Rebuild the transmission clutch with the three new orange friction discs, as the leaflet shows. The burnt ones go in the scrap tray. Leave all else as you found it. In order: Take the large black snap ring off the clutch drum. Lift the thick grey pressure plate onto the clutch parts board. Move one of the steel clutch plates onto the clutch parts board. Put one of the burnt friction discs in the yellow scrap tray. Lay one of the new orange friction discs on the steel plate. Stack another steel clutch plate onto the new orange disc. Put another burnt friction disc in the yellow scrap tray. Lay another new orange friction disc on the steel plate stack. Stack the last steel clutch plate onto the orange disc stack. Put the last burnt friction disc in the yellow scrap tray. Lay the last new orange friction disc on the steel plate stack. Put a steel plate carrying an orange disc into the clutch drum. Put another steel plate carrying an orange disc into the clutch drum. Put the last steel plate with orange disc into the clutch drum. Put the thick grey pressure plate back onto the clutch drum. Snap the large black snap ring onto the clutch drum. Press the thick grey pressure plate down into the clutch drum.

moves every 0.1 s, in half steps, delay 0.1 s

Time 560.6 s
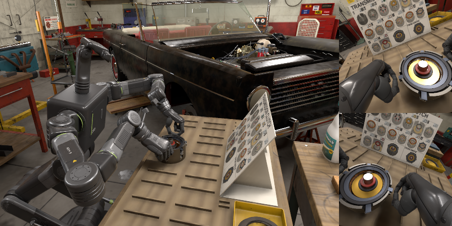C523 R489645470511595529594500465000t517542606i519552607m507544568r490541561l479540555e436613390 L501644512494595470402501522000t517458606i519450607m507457569r490459561l479459555e475604611

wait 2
R500494502500498500500 L498494500
R500490500502496498500 L498490500498502500500
R502484500504496499500 L500484498496506501500
R502480498504494499500 L502480498496506501500
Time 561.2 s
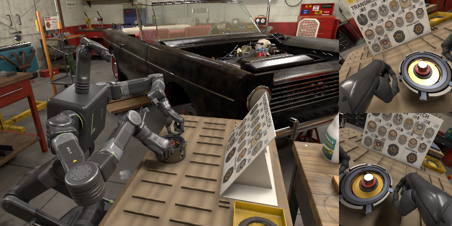C523 R489644470510595529594500466000t517542606i519552607m507544568r490541561l479540555e435613390 L501643511494595469403501523000t517458606i519450607m507457569r490459561l479459555e475604611

R502476500505494497500 L503478497496506501500
R502478502505494497500 L501480496496506501500
R503482505504494499500 L499482494494506501500
R504488509504496499500 L496486491
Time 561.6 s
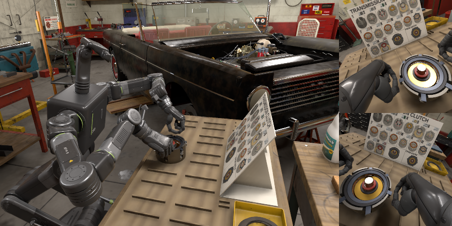C523 R490640470510594533595500470000t517542606i519552607m507544568r490541561l479540555e433612389 L502640511491594467404501527000t517458606i519450607m507457569r490459561l479459555e474603612

R505492513504498499500 L495492487496502501500e504494493
R504494517 L493494484496500501500
R504494519502500498500 L494496482496500501500
R502496519502500498500 L492498482
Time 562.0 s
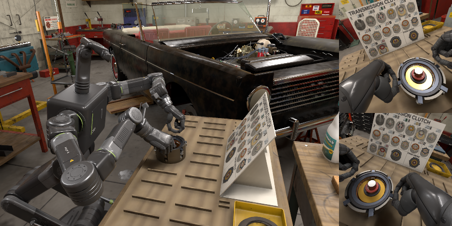C523 R491638473510593536596500472000t517542606i519552607m507544568r490541561l479540555e435611389 L501638508490593464404501529000t517458606i519450607m507457569r490459561l479459555e475602611

R503500515502500498500 L493500484
R501502513 L494502488
R502502511 L496504491
R502502509 L497502495
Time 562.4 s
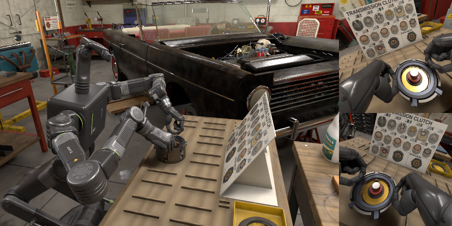C523 R492638476511592537596500472000t517542606i519552607m507544568r490541561l479540555e437612391 L500638504490592463404501529000t517458606i519450607m507457569r490459561l479459555e476603608

R501502506 L497500497
hold
L498500500
hold
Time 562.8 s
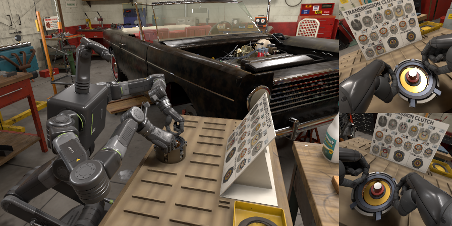C523 R492639477511592537596500472000t517542606i519552607m507544568r490541561l479540555e439613392 L500639504490592463404501529000t517458606i519450607m507457569r490459561l479459555e477603607

L498498500
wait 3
L498498502
R500500502 L498500502
R500502502
R498502502 L500502502
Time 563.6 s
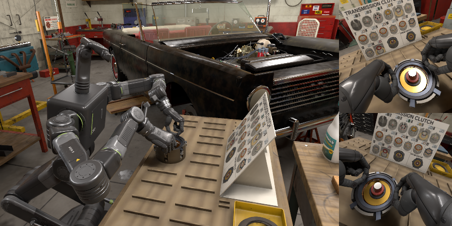C523 R492639477511592537596500472000t517542606i519552607m507544568r490541561l479540555e439613392 L500639503490592463404501529000t517458606i519450607m507457569r490459561l479459555e477603607

R498502500 L500502502
hold
R498500502 L498500500
R498500502 L498502500
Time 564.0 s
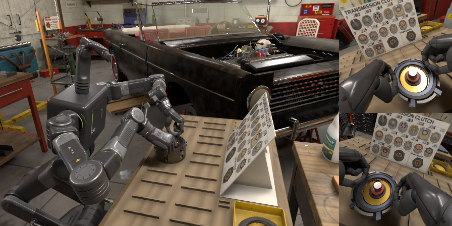C523 R492640477511592537596500472000t517542606i519552607m507544568r490541561l479540555e438613392 L500640504490592463404501529000t517458606i519450607m507457569r490459561l479459555e477604607

R498502502
R498502500 L498502502
R498502500
R498502500 L498504502
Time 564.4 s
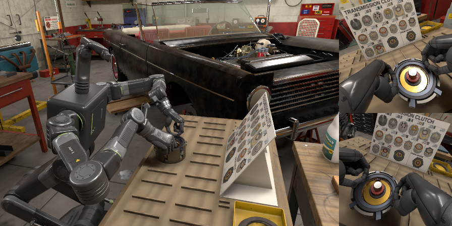C523 R492640477511592537596500472000t517542606i519552607m507544568r490541561l479540555e438613392 L500640503490592463404501529000t517458606i519450607m507457569r490459561l479459555e477604607

R498504500
L498504500
R498506500 L500506500500500502500
Re497498497
R498508500i500499500 L498508500
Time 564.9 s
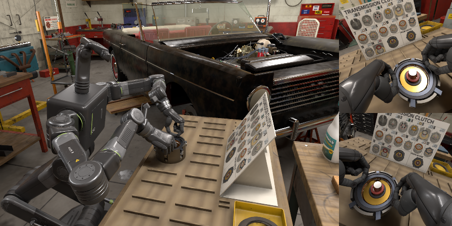C523 R492641477511592537596499472000t517542606i519552607m507544568r490541561l479540555e438613392 L500640504490592463404501529000t517458606i520450607m507457569r490459561l479459555e477604607

R498510500
L498510500500500500500
R500498500500500500500 L500498500
hold
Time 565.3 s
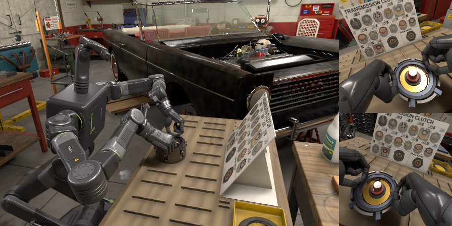C523 R492641477512592537596499472000t518542606i519552607m507544568r490541561l479540555e438613392 L500640503490592462404501529000t517458606i520450607m507457569r490459561l479459555e477604607

hold
hold
R496500501
hold
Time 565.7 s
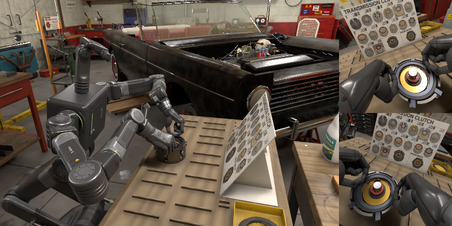C523 R493641477512592537596499472000t517541606i519552607m507544568r490541561l479540555e438613392 L500640503489592462404501529000t517458606i520450607m507457569r490459561l479459555e477604607

R496500501500500502500
R498498502 L496498501
R498496502t500502499 L496496501
R498492500 L498492502
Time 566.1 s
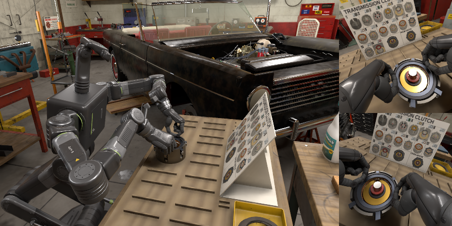C523 R492641477511592537596500472000t517542606i519552607m507544568r490541561l479540555e438613392 L500640503489592462404501529000t517458606i520450607m507457569r490459561l479459555e477604607

R498490500 L499490504
R495490495498502500500 L498490508502498498500
R492492492496504501500 L499492514504496499500
R491494488495506503500 L500492518507494497500
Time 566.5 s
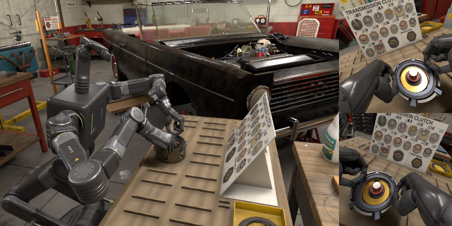C523 R492639476511593536596500471000t517542606i519552607m507544568r490541561l479540555e438612392 L500639504490592463404501528000t517458606i520450607m507457569r490459561l479459555e477604608

R491496486493506503500 L501494521507494497500
R489496485493506503500 L499494522507496497500
R489496485493506503500 L499496520506496499500
R491498488493506503500 L500498518506496499500
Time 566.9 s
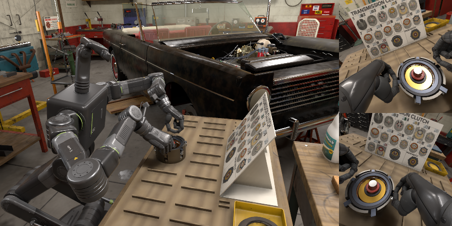C523 R490639473511594532595500468000t517542606i519552607m507544568r490541561l479540555e438611391 L500638509493594467403501524000t517458606i520450607m507457569r490459561l479459555e476602609

R492502490 L501504515504496499500
R493508494 L500508510502498498500
R495512497 L498512508
R497514497 L499514506
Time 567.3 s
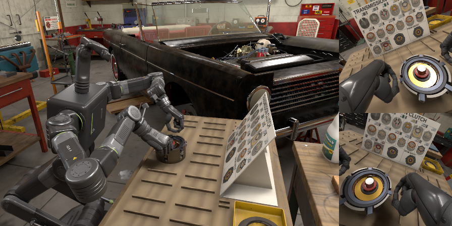C523 R489640471510595529594500466000t517542606i519552607m507544568r490541561l479540555e437610391 L501639511494595470403501522000t517458606i520450607m507457569r490459561l479459555e475601610

R497514497 L499514504
R498512500 L500510502
R498508502 L500508500
R500506502 L498508498
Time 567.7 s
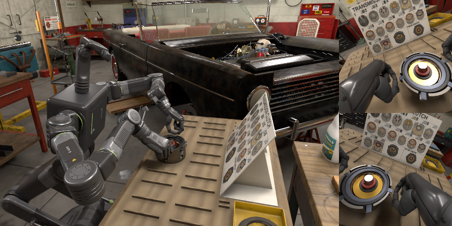C523 R489643470510595529594500466000t517542606i519552607m507544568r490541561l479540555e436612390 L501642512494595470403501522000t517458606i520450607m507457569r490459561l479459555e475603611

R500506502 L497508497
R499504504 L497504497
R499500506 L497500495
R499500506 L497500495
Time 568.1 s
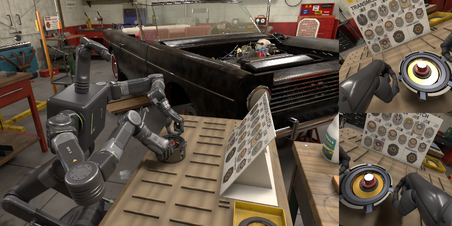C523 R489644471510595529594500466000t517542606i519552607m507544568r490541561l479540555e436613390 L501644511494595470403501522000t517458606i520450607m507457569r490459561l479459555e475604610

R501498506 L497500495
R501498506
R501498506 L497498497
R501498506 L495498495
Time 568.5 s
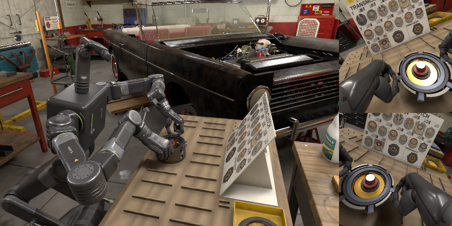C523 R489644471510595529594500465000t517542606i519552607m507544568r490541561l479540555e437613391 L501644510494595470402501522000t517458606i520450607m507457569r490459561l479459555e476604609

R501498506
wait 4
R499496506 L495496495
hold
R499494506 L495494495
hold
R498494508
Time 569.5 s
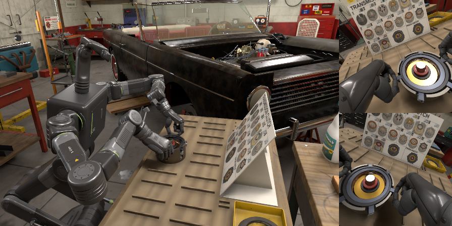C523 R489644472510595529594500465000t517542606i519552607m507544568r490541561l479540555e437613391 L501644510494595470402501522000t517458606i519450607m507457569r490459561l479459555e476604609

R498494508 L495494495
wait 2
L495494493
R496494507
R498498502500500500500 L498498502500500500500
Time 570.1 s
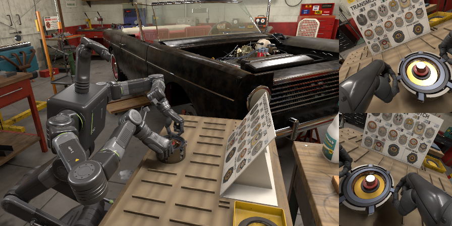C523 R489644472510595529594500465000t517542606i519552607m507544568r490541561l479540555e437613391 L501644510494595470402501522000t517458606i519450607m507457569r490459561l479459555e476604609

R499498504
hold
hold
hold
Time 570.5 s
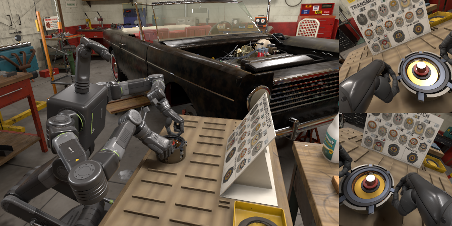C523 R489644472510595529594501465000t517542606i519552608m507544568r490541561l479540555e438613391 L501644511494595470402500522000t517458606i519450607m507457569r490459561l479459555e476604609

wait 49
R499496506
L497498497
hold
L495498495
hold
L495498493
hold
R499496506 L493496494
R499494506 L493494494
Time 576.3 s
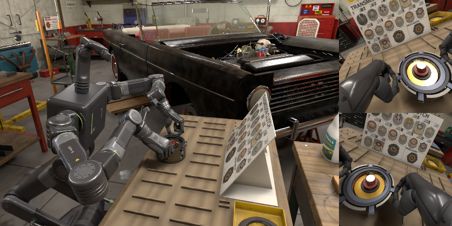C523 R489644472510595529593501465000t517542606i519553608m507544568r490541561l479540555e438613392 L501644510494595470402501521000t517458606i519450607m507457569r490459561l479459555e476604609

hold
hold
R498494508
hold
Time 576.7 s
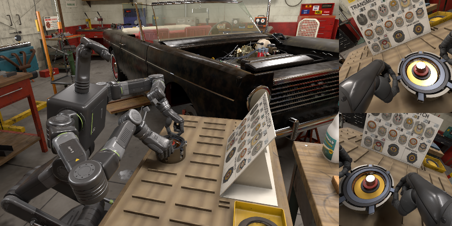C523 R489644472510595529593501465000t517542606i519553608m507544568r490541561l479540555e438613392 L501644510494595470402500521000t517458606i519450607m507457569r490459561l479459555e476604609

L495494495
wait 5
R499494506
R499492506
L495494495
R499492506498498498500
hold
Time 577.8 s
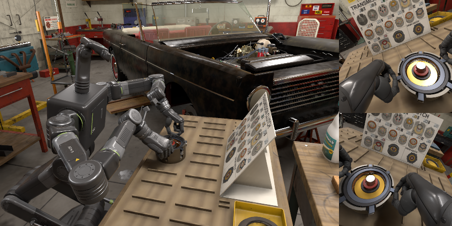C523 R489644472510595529593501465000t517542606i519553608m507544568r490541561l479540555e438612392 L501643510494595470402500521000t517458606i519450607m507457569r490459561l479459555e476604609

Ri501497498
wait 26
R501496506 L495498495
R501498506
L495500495
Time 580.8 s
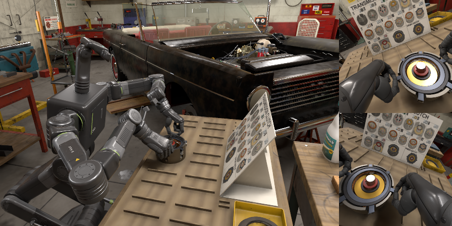C523 R489644472511595528594500465000t517542606i519553608m506544568r490541561l479540555e438612392 L501643510494595470402500521000t517458606i519450607m507457569r490459561l479459555e476604609

R501500506
hold
hold
hold
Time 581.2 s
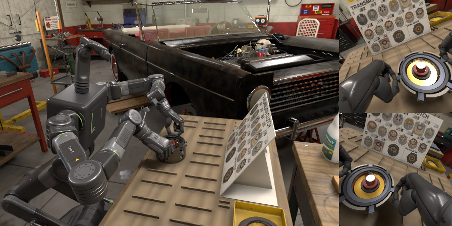C523 R489644472511595528594500465000t517542606i519553608m506544568r490541561l479540555e438613392 L501644510494595470402501521000t517458606i519450607m507457569r490459561l479459555e476604609

hold
R499498506 L497500497
R497498503 L497500497500502498500
R498500502498500502500 L496500499502502498500
R498498500496500501500 L498498502504502499500
R496498499493498503500 L499498504506500499500
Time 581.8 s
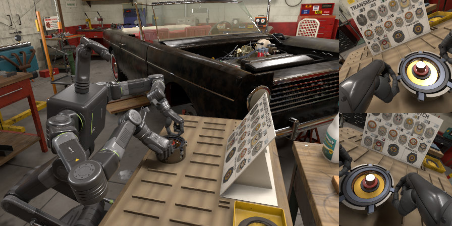C523 R489644471510596528594500465000t517542606i519552608m506544568r490541561l479540555e438613391 L501644510494595471402501522000t517458606i519450607m507457569r490459561l479459555e476605609

R497498497493498503500i500498499 L500498508507500497500
R497498495493500503500 L500498508507500497500
R495496493494500501500 L500496508
L499496506504500499500
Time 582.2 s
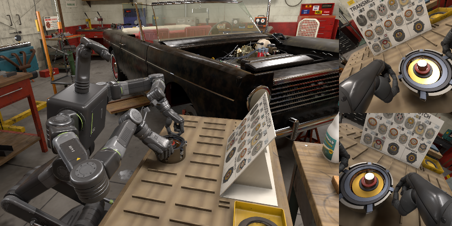C523 R489644470509597524594500465000t517542606i519552608m507544568r490541561l479540555e439612392 L501644512495597475403501522000t517458606i519450607m507457569r490459561l479459555e476604609

R497496497498500500500
L498498502
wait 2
R498496498t501498503i500501503 L501496504t501501503i499499504l500501501
R497492493t499480516i496519515m500500502r500500502l500499502 L501492506t499519516i496480517m500500502r500500502l500501502
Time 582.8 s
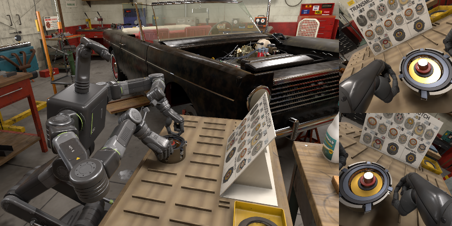C523 R489644470509597522594500465000t517542606i519552608m507544568r490541561l479540555e439612392 L501644512496597476403501522000t517458606i519450607m507457569r490459561l479459555e476603608

R494486488t496457519i495544517m500500505r500499505l500499504 L503486513t497542518i495454518m500500505r500501505l500501504
R491482484t499455512i497548509m500500506r500499505 L504480519t499548511i497450509m500500502l500501504
R491476475t500469502 L508474528i500468499m500500503r500500503
R493472470t500484498 L512472538t500516497
